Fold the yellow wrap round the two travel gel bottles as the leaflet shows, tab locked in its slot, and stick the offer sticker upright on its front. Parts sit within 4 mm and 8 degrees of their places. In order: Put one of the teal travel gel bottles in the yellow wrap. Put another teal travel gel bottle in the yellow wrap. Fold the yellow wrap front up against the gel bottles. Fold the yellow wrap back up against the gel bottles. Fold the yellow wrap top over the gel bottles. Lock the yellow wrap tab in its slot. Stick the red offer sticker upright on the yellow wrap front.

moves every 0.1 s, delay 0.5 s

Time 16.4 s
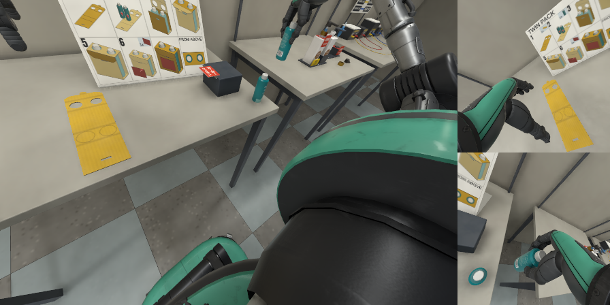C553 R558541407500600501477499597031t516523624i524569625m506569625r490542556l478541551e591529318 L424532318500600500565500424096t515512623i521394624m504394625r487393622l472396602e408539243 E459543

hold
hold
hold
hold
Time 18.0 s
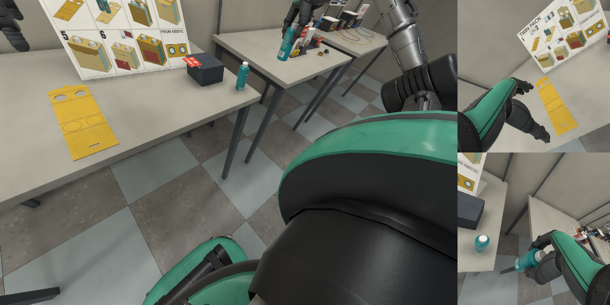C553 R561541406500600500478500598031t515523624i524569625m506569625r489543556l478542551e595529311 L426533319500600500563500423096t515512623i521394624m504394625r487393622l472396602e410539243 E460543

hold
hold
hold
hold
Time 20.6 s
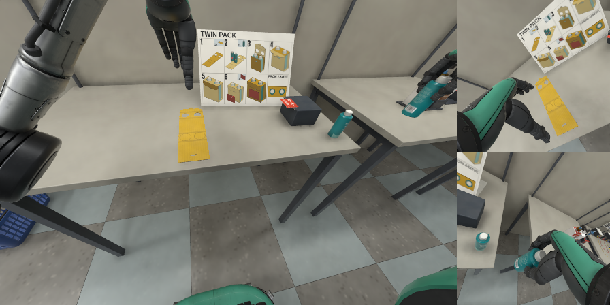C546 R638543350500600500527500596031t515523624i524569625m506569625r489543556l478542551e624532252 L477535341500600500519500402096t515512623i521394624m504394625r487393622l472396602e428541281 E488532

R493499499e500502499
R492499500501498500500e500501499
R492498500501498500500e500500499
R490498500500497501500e500500500
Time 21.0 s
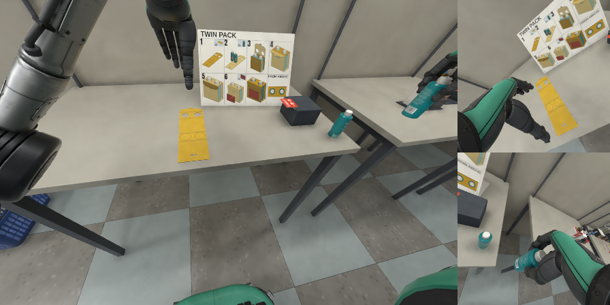C546 R637543349500600500526500597031t515523624i524569625m506569625r490543556l478542551e624533251 L477535341500600500519500402096t515512623i521394624m504394625r487393622l472396602e428541281 E488532

R487497502500496501500e499498502
R488497503500496500500t502533489i497480494m500483494e499498502
R491497503e499497502
R495498501500499500500e500499501
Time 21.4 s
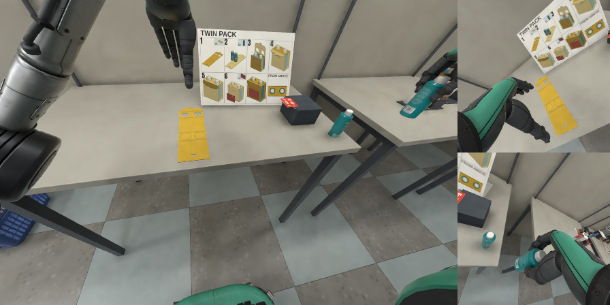C546 R634542349500600501523499597031t515523624i524569625m506569625r489543556l478542551e624534250 L477535340500600500519500402096t515512623i521394624m504394625r487393622l472396602e428541281 E488532

R497498499e500500500
R496498499500499500500e500501500
R493497501500498500500e500498501
R490495502500497500500e499496502
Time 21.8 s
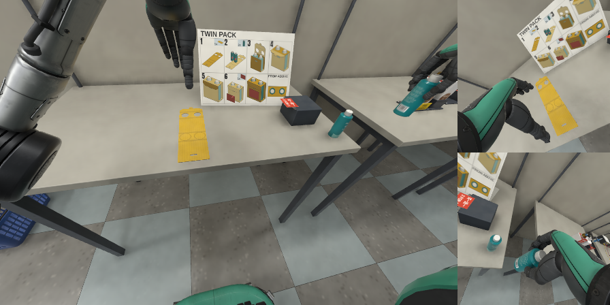C546 R630542350499600501518499598031t515523624i524568625m506569625r489543556l478542551e624533251 L477535341500600500519500402096t515512623i521394624m504394625r487393622l472396602e428541281 E488532

R489494502500497501500e500497503
R489495501500497501500e498497503
R490495502500497500500e498497503
R491493502e498496503
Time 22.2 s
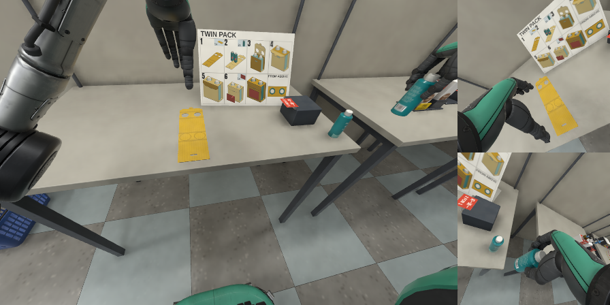C546 R628541350499600501517499599031t514522624i524568626m506569625r489543556l478542551e624533251 L477535341500600500519500402096t515512623i521394624m504394625r487393622l472396602e428541281 E488532

R491494501500498500500e498496503
R492493500500498500500e499496502
R493494500500498500500e499496502
R493494501500498500500e499496502
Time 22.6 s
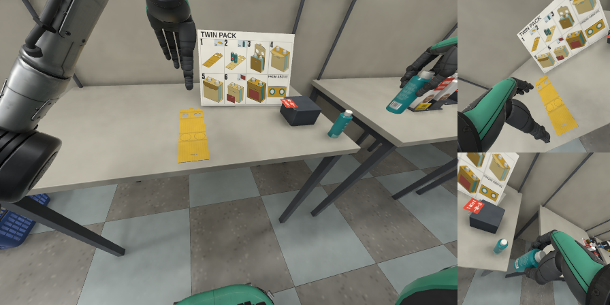C546 R624540351498600501513499599031t514522624i524568626m506569625r489543556l478542551e624532252 L477535341500600500519500402096t515512623i521394624m504394625r487393622l472396602e428542281 E488532

R494495501t504534488e499497502
R496495500500499500500e499498501
R497496499
R497496500500499501500
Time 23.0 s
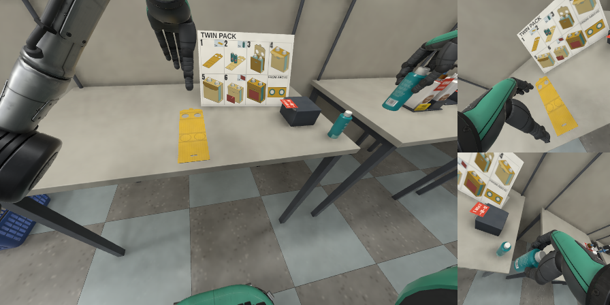C546 R620538352499600501510499600031t514522624i524568626m506569625r490543556l478542551e623531254 L477536341500600500519500402096t515512623i521394624m504394625r487393622l472396602e428542281 E488532

R497497500
Re499499500
hold
hold
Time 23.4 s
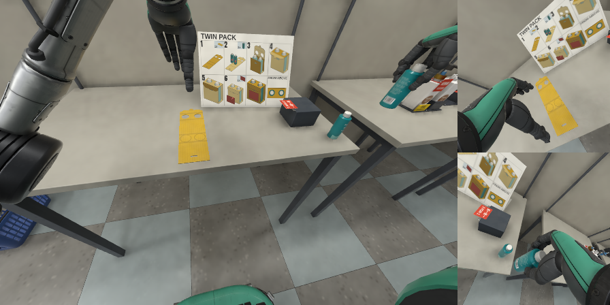C546 R617537352499600501507499600031t514522624i524568626m506569625r489543556l478542551e623530255 L477536341500600500519500402096t515512623i521394624m504394625r487393622l472396602e427542281 E488532

hold
hold
hold
hold
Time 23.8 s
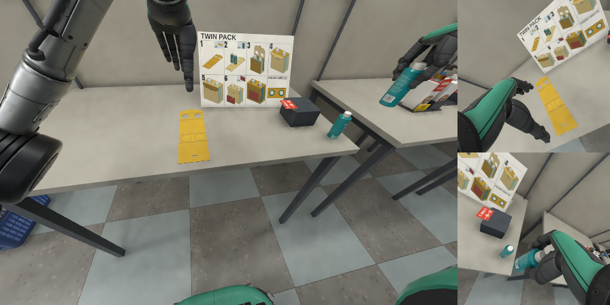C546 R616536352498600501507499600031t514522624i524568626m506569625r489543556l478542551e623529255 L477536341500600500519500402096t515512623i521394624m504394625r487393622l472396602e427542281 E488532

hold
Re500497498
hold
Re501498497
Re501500498
Re500494496 Le500500501
hold
R501497499501500499500t505534488i497481493e500493495
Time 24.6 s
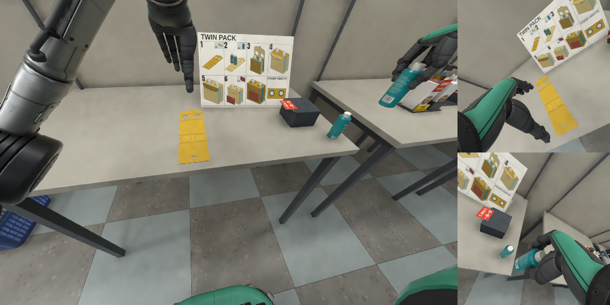C546 R616536353498600501507499600031t514522624i524568626m506569625r490543556l478542551e622530255 L477537341500600500519500402096t515512623i521394624m504394625r487393622l472396602e427543281 E488532

Re500491494
Re500491494
R499501498e500494495 L498501500
R493509494500499500500 L490502504500503500500e488499498
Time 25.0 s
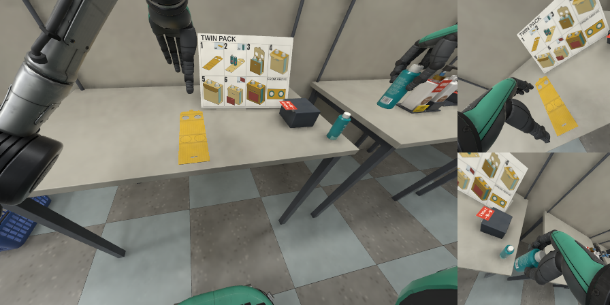C546 R616537353498600501506500600031t514522624i524568626m506569625r490543556l478542551e623528254 L477537341500600500519500402096t515512623i521394624m504394625r487393622l472396602e427542281 E488532

R485518488500498501500 L479505507500507500500e475497493
R477529481500496500500 L467508512499510499500e465495488
R472535477500495500500 L460510516499513499500e466500486
R468539477499495500500 L455512518499514499500e471506486
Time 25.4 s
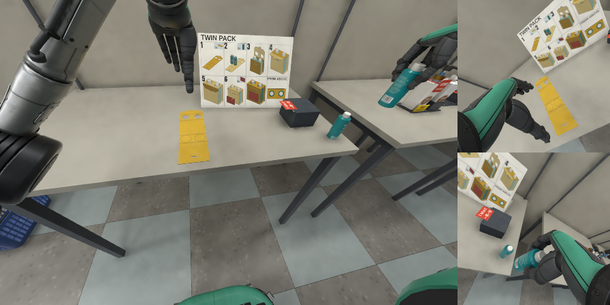C546 R616536353499600501506499600031t516522624i523568625m506568625r489543556l478542551e623525252 L477536341500600500519500402096t515512623i521394624m504394625r487393622l472396602e427542281 E488532

R466538480499495500500 L454513518499514499500
R459532485499495500500 L454513518499514499500
R453525490499495500500 L454513517499515499500
R449517497499494500500e502495501 L456512516499514499500
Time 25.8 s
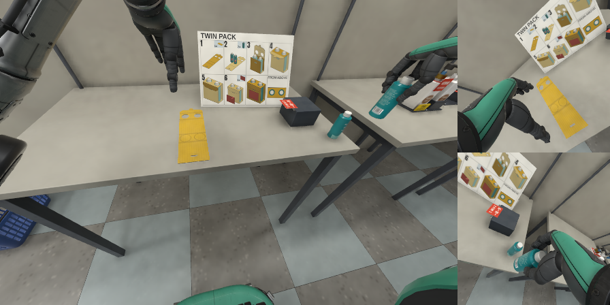C546 R609545347498600502502498600031t516522624i523568625m506568625r489543556l478542551e624539252 L467539345500600499508499400096t515512623i521394624m504394625r487393622l472396602e418541278 E488532

R448511502499494500500t502534488e503485508 L460509515499512499500
R454504505500496500500e503479513 L471506511500509500500
R462500505500497500500e503475512 L482504507500506500500
R466499505500497501500e503470512 L489504504500504500500
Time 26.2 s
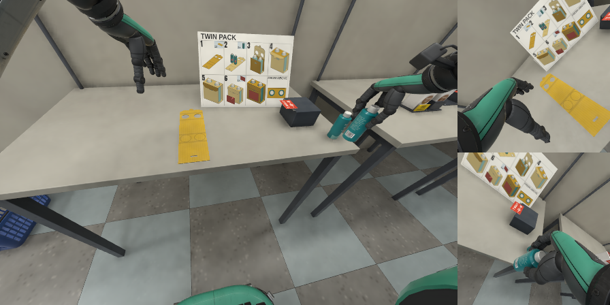C546 R593560340498600502495498600031t516522624i523568625m506568625r489543556l478542551e620561251 L448544353501600497487497401096t515512623i521394624m504394625r487393622l472396602e408544273 E488532

R465498505500497501500e496484519 L493501503
R461501505500497501500 L496502501500501500500
R454501507501496501500
R448501508500495501500
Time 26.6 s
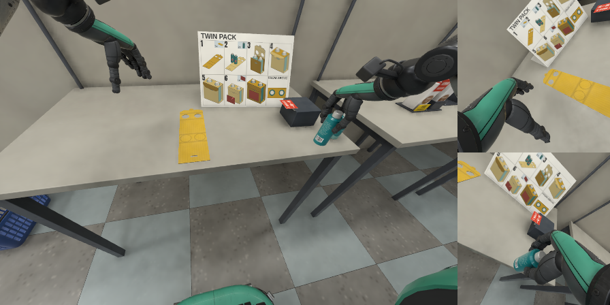C546 R573564340499600501488499599031t516522624i523568625m506568625r489543556l478542551e621556254 L434548358501600495471496404096t515512623i521394624m504394625r487393622l472396602e405544270 E488532

R445499509500495500500
R444499508501495500500
R444500507501495500500
R445500506500495500500
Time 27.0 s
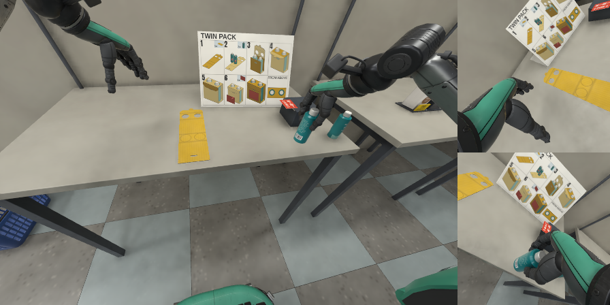C546 R557564343499600500483499599031t516522624i523568625m506568625r489543556l478542551e618552263 L431549360501600495468496405096t515512623i521394624m504394625r487393622l472396602e404543270 E488532

R445500506500495500500
R445500507501495501500
R445501507501495501500t501534488i498481494
R446501509501495500500
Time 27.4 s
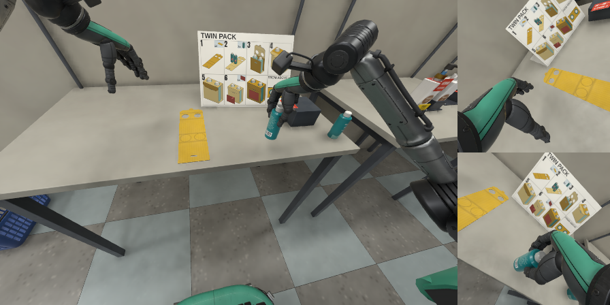C546 R534565346499600500476499597031t516522624i523568625m506568625r489543556l478542551e603561280 L431549359501600495468496405096t515512623i521394624m504394625r487393622l472396602e404543270 E488532

R446500510500496500500
R446500510500496501500
R445503509501495501500
R446506508501495501500e460491507
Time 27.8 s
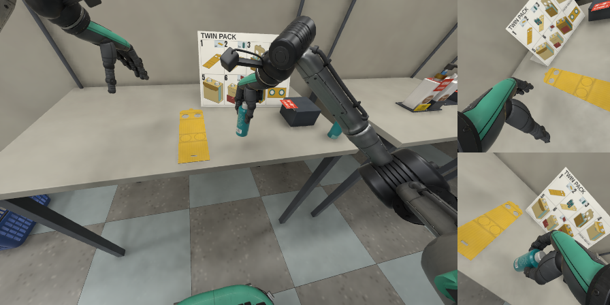C546 R510565349499600500469499595031t516522624i523568625m506568625r489543556l478542551e585563292 L431549359501600495468496405096t515512623i521394624m504394625r487393622l472396602e404544270 E488532

R449511507501495501500e463492504
R456518506501496501500
R467523504501497501500
R483523502
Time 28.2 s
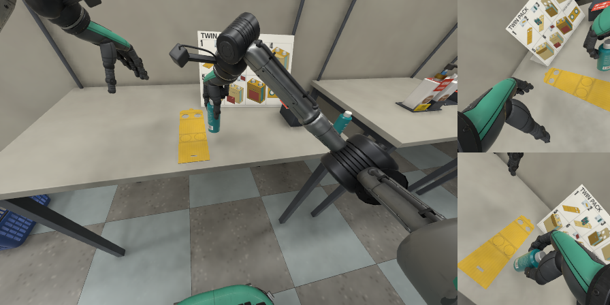C546 R487566353499600500463500593031t514522624i524568625m506569625r489543556l478542551e566560299 L431549359501600495468496405096t515512623i521394624m504394625r487393622l472396602e405543270 E488532

R495518500t504534489
R501510500500500501500
R502502500
hold
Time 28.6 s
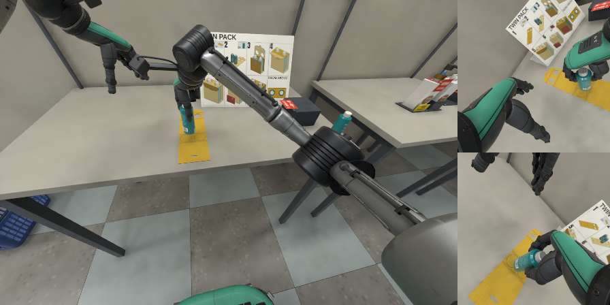C546 R466572356499600500456500590031t514522624i524567625m506569625r489543556l478542551e550558301 L431549360501600495468496405096t515512623i521394624m504394625r487393622l472396602e405544270 E488532

hold
R500500500t505535488
R499501500
R499502499
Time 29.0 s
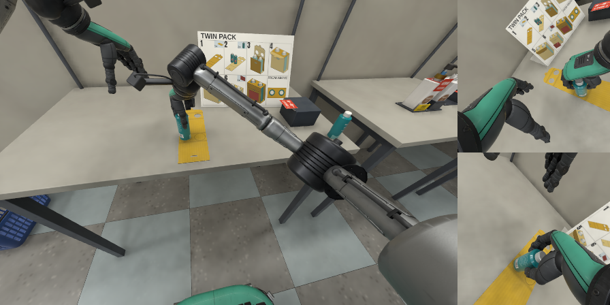C546 R463578356499600500456499590031t514522624i524567625m506569625r489543556l478542551e547561300 L431549360501600495468496405096t515512623i521394624m504394625r487393622l472396602e404544270 E488532

R499502499
hold
R500500500t503527493i497486496m500488496
Rt501509499i499495499m500496499
Rt500499500i500501500m500501500
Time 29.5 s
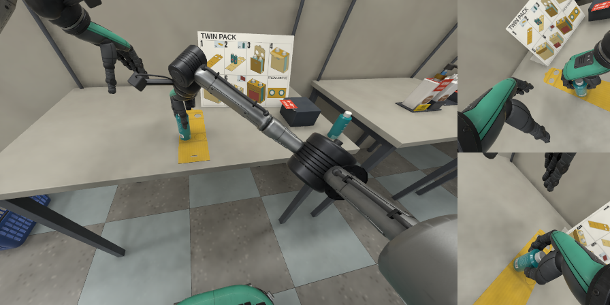C546 R463578357498600500456499590031t515522625i524567625m506569625r489543556l478542551e547561300 L431549360501600495468496405096t515512623i521394624m504394625r487393622l472396602e404544270 E488532

Rt500499500
Rt500499500i500502500m500502500 L500499500
Rt500498500i500502500m500502500
Rt500496500i500505500m500506500r500499501l500499501
